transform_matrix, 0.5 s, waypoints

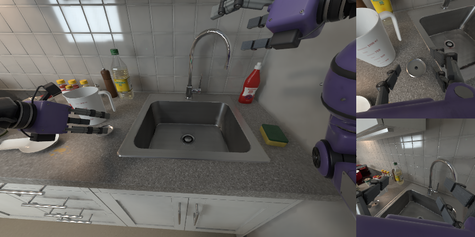R 606 -110 534, 80 57 -19, 51 -81 -30, 128. L 543 333 251, 70 -25 -67, -21 -97 15, 84. Head 3 37. Camera 217 5 528, 80 4 -60, 5 -100 0
right matrix: 0.322 0.506 0.800 0.606 -0.141 -0.810 0.569 -0.110 0.936 -0.296 -0.189 0.534; gripper: 0.128
left matrix: 0.688 -0.209 0.695 0.543 -0.039 -0.967 -0.252 0.333 0.725 0.146 -0.673 0.251; gripper: 0.084
head: 0.051 0.646

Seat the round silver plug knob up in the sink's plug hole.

right matrix: 0.321 0.506 0.800 0.606 -0.141 -0.810 0.569 -0.110 0.936 -0.296 -0.189 0.534
left matrix: 0.481 -0.456 0.748 0.560 -0.060 -0.869 -0.491 0.329 0.875 0.192 -0.445 0.222; gripper: 0.095
